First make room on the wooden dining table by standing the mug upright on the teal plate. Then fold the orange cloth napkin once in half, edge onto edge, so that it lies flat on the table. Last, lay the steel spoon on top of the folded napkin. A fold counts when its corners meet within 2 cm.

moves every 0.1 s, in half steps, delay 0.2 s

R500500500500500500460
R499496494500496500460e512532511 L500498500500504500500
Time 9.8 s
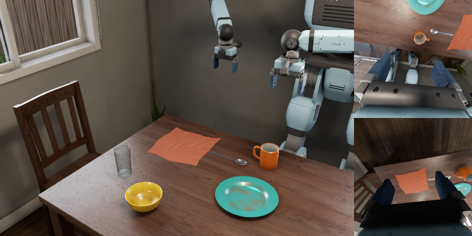C529 R557663669500600500581500441094e550572759 L601642558500600500419500559094e696589527

R500492481500490500460e525580517 L499494503499510503500
R501488471500484500460e522588510 L499490506499514503500
R499484461500478500469 L497486507500520504500
R500480446500472500500 L497484507499526506500
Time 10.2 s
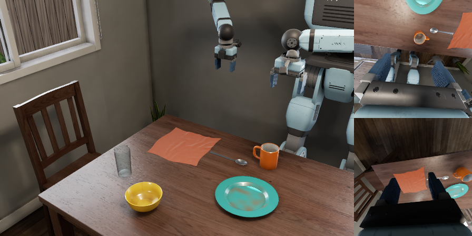C529 R557661666500600500585500447048e553585761 L601641558499600500423499564094e696588527

R500476436500466500500 L498482508497530507500
R500470427500460500500 L497476511498538508500
R498464414500452500500 L497470514499546510500
R500462406500448500500 L495468515497550511500
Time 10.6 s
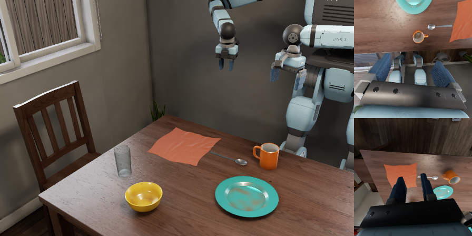C529 R557656652500600500596500471036e554604752 L600637560493600499441497581094e697586526

R499462404500448500500 L495468515497550511500e505478492
R499460404498450501500 L496468517499550510500
R500460406498450501500e472516395 L496468517499550510500
R500460406498448501500e465488397 L496466517498550513500
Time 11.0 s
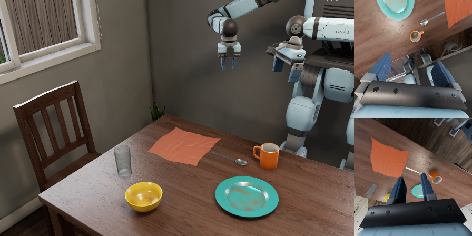C529 R556647631500600500599500511036e550618729 L599629564485599502477494597094e698582524

R499460404500448500500e465474397 L496466517498550513500
R500462406500448500500e468464402 L498468515497550511500
R499462407498448501500e473460406 L496468517497550511500
R498462409497450499500e477458410 L497470518499548510500
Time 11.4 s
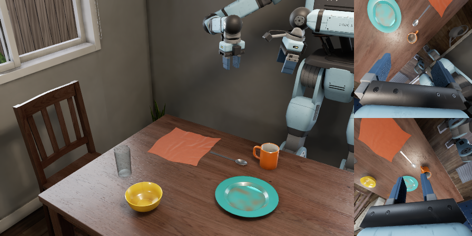C529 R556638609500600501587500549036e542613706 L598622567478597508516496599094e700579523

R500464413499454498500e488470413 L498472515498544508500
R499470430500462500500e494472429 L497478511498534508500
R500478451498472501500e492468453 L498484508499524506500
R500488474498486501500e492474476 L499492506499514503500
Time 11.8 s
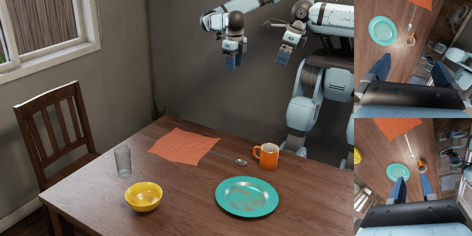C529 R556630591500600501565499576036e539606687 L598616571475596514548499588094e700578523

R500496493 L500496504
R500500500499500498500
L500500500
hold
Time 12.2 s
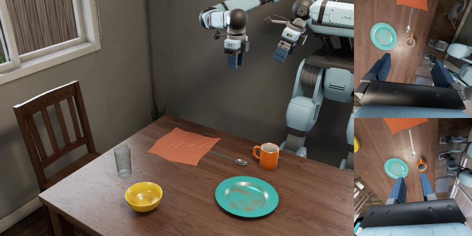C529 R556629587500600500559500581036e538602684 L598615572475596515553500585094e700578523

R500502500 L499502498
R500508500e500508500 L500508500e500508500
R500516500e500516500 L500516500e500516500
R498522501e500522500 L500522500e500524500
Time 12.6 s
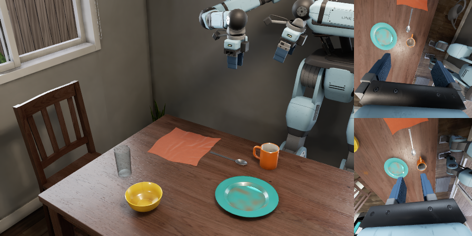C529 R556630587500600500559500580036e538603684 L598615572475596515553500585094e700578523

R499528498e500528500 L500528500e500528500
R500534500e500534500 L500534500e500534500
R500540500e500538500 L500540500e500538500
R500544500e500542500 L500546500e500542500
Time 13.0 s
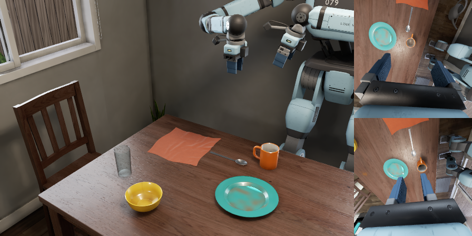C529 R556636587500600500559500580036e538609684 L598622572475596515553500585094e700585523

R500550500e501546502 L500550500e500548500
R500548500e501544502 L499548498e500546500
R500542500e500540500 L499540498e500540500
R500538500e500540500 L500538500e500538500
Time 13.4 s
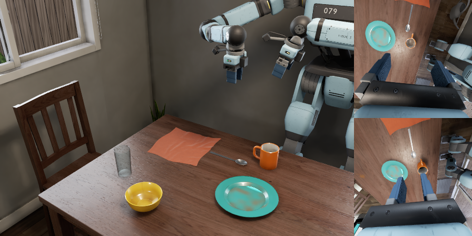C529 R556647587500600500559500580036e538619684 L598632571475596515553500585094e700595523

R500538500e500540500 L501538502e500540500
R500538500e500538500 L500540500e500540500
R500538500e500538500 L500538500e500538500
R500540500e500538500 L500538500e500538500
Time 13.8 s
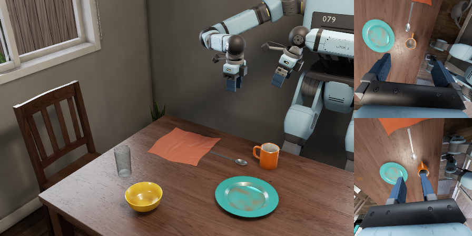C529 R556655587500600500559500580036e538628684 L598641572475596515553500585094e700604523

R500538500e500538500 L500538500e500538500
R500536500e500538500 L500538500e500538500
R500536500e500538500 L500538500e500538500
R500538500e500538500 L500538500e500538500
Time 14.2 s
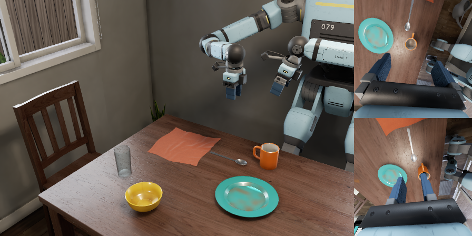C529 R556664587500600500560500580036e538637684 L598650572475596515553500585094e700612523

R500538500e500538500 L500536500e500538500
R500538500e500538500 L500536500e500538500
R500538500e500538500 L500538500e500538500
R500538500e500538500 L500540500e500538500
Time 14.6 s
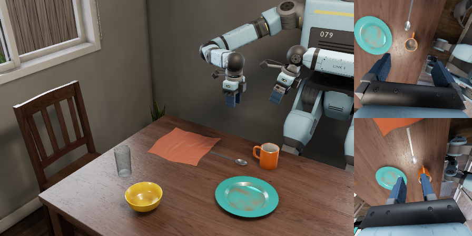C529 R556673587500600500559500580036e538645684 L598658572475596515553500585094e700621523

R500538500e500538500 L500538500e500538500
R500538500e500538500 L500538500e500538500
R500538500e500538500 L500538500e500538500
R500538500e500538500 L500538500e500538500
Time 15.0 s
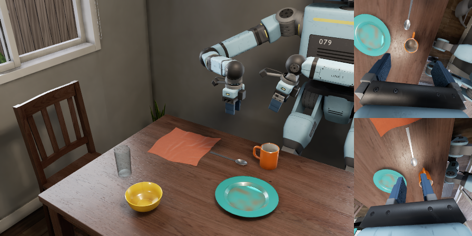C529 R556681587500600500559500580036e538654684 L598667572475596515553500585094e700629523

R500536500e500538500 L500536500e500538500
R500536500e500536500 L500536500e500536500
R500536500e500536500 L500536500e500536500
R500536500e500536500 L500536500e500536500
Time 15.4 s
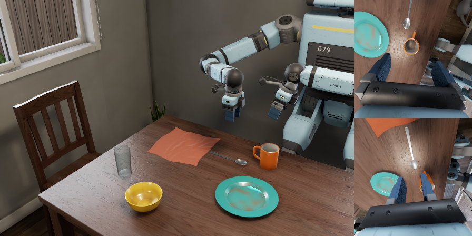C529 R556689587500600500559500580036e538662684 L598675572475596515553500585094e700638523

R500536500e500536500 L500536500e500536500
R500534500e500536500 L500534500e500534500
R500536500e500536500 L500536500e500536500
R500538500e500536500 L500538500e502538499
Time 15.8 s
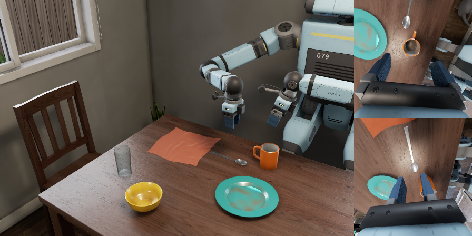C529 R556697587500600500560500580036e538670684 L598683572475596515553500585094e700646523

R500538500e500536500 L500538500e502538499
R500536500e500536500 L500536500e500536500
R500534500e500536500 L500534500e500534500
R500534500e500536500 L500534500e500534500
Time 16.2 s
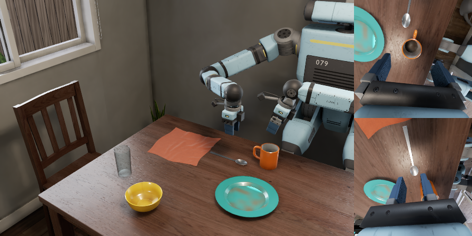C529 R556706587500600500559500580036e538678684 L598691572475596515553500585094e700654523

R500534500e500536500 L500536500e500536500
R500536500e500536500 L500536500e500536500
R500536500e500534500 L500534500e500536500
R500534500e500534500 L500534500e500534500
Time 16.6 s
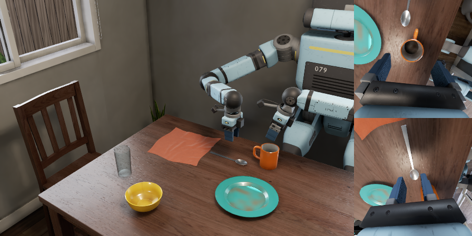C529 R556713587500600500559500580036e538686684 L598699572475596515553500585094e700662523

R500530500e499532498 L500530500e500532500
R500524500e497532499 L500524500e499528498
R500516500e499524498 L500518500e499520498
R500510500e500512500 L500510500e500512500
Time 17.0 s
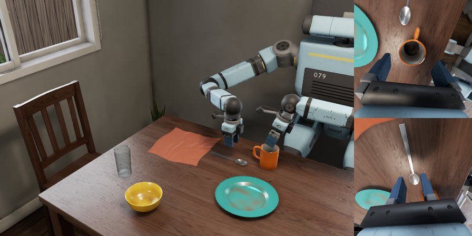C529 R556720587500600500559500580036e538693684 L598706572475596515553500585094e700669523

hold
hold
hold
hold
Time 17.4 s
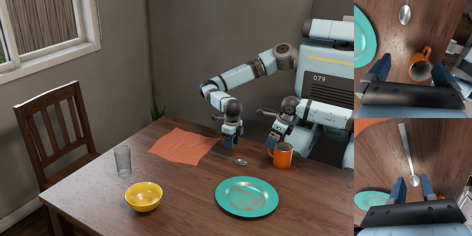C529 R556721587500600500559500580036e538695684 L598707572475596515553500585094e700670523

R498518501500500500495 L520506502
R497536499 L542512503
R496546498501500502500 L558516502
R496550498 L561522504
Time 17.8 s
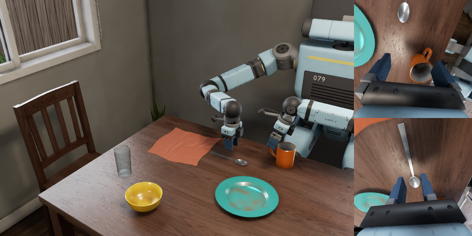C529 R556725587500600500560500580032e539696684 L602708572475596515553500585094e704671521

R497548499 L542534507502502499500
R500542500 L515546509
R500534500 L498552508
R500526500 L491554508e491520508
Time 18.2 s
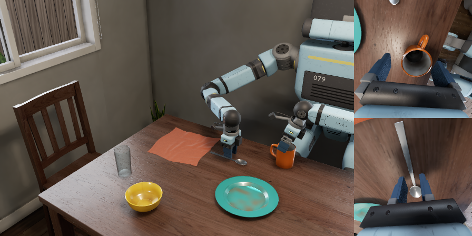C529 R555735587500600501559500580031e540700685 L611715573475595516553500585094e711676518

R499514498 L488546507
L490534506
L495520503
hold
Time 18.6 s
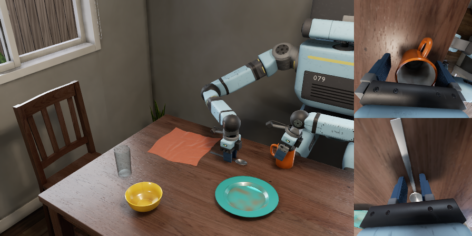C529 R555739587500600500559500580031e541701685 L609725575475596516554500584094e709680520

hold
R500500500500500500470 L500500500500500500468
L500500500
hold
hold
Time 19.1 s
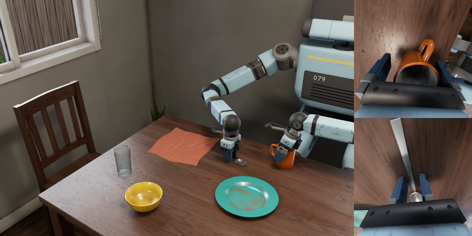C529 R555739587500600500559500580031e541701685 L609726575475596516554500584090e709681520

hold
hold
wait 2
R494486499 L493482493500498500500
R487470494 L483462480
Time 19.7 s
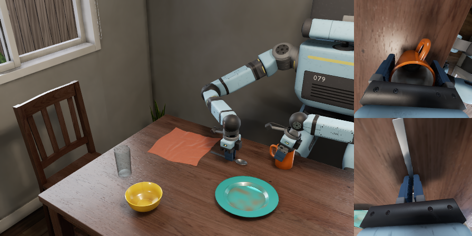C529 R555739587500600500559500580008e541701685 L609726575475596516554500584077e709681520

R473462486 L467450462500492500500
R460462478499498498500 L453452447500482500500
R443476469 L441468431498470501500
R433492464 L437488424498462501500e470484512
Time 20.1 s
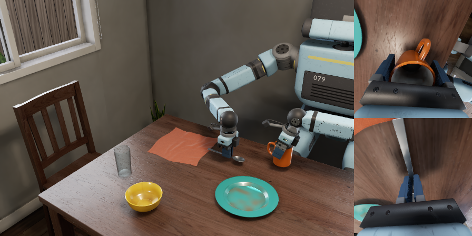C529 R549731584500600500559500581008e540698683 L602717567474596514547499588077e706676521

R429500462 L434498421500460500500e463486516
R427500463 L433498419500458500500e460488520
R427500463 L434496421498458501500e458490524
R429502462 L434498423498460501500e454488528
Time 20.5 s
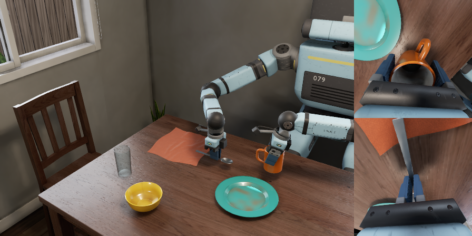C529 R534730576501600500559499581008e540695675 L587716549472596506519499598077e698673524

R429502462 L434500423498460501500
R430504463 L434500421498460501500
R437508466 L438502426498466501500
R444512471 L442508433498474501500
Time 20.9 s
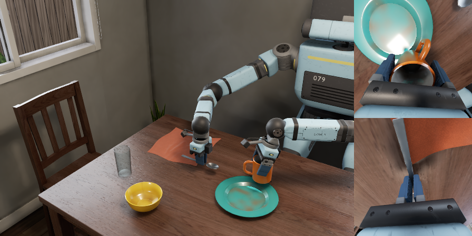C529 R518731567501600500559499581008e542692664 L572716532471596497488500599077e686671532

R459514479 L457512449498484501500
R472510485 L472512466
R489504493 L487506482
hold
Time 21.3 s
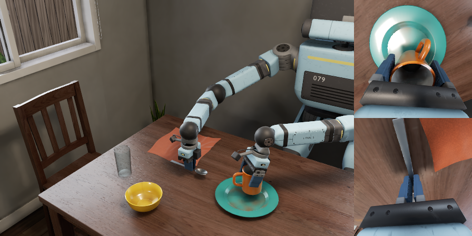C529 R508734562501600500559499581008e545689655 L563718520472596493475500597077e674671544

R500500500 L500498500
hold
R500502500 L500502500
R498510501500502500500 L498512501
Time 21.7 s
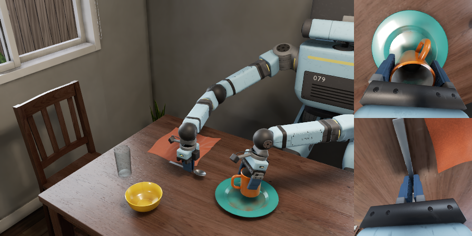C529 R508734562500600500559500581008e545689655 L562719520472596493476500597077e673671545

R498520501 L498522501
R500524500 L498526501500502500500
R500520500498500501516 L500526500501502502517
R500510500 L501514502
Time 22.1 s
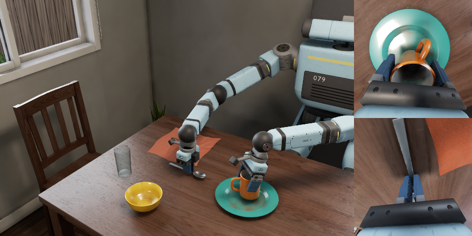C529 R508738562500600500560500580008e545691655 L562723520472596493476500597077e672673546

hold
hold
hold
hold
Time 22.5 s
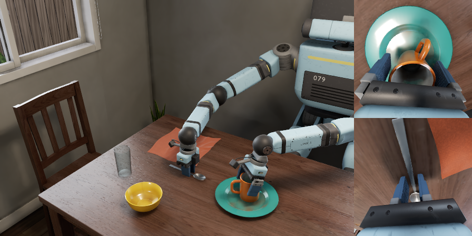C529 R508739562500600499560501580024e546692655 L562725520471595493476500597094e673675546

R500478500 L507478500e511484484
R502454503502500499536 L515452502499500498500
R512440523503498501500e480478532 L524424509
R523444549500494500500 L533414519499504498500
R531466573500490500500 L549434540498522497500
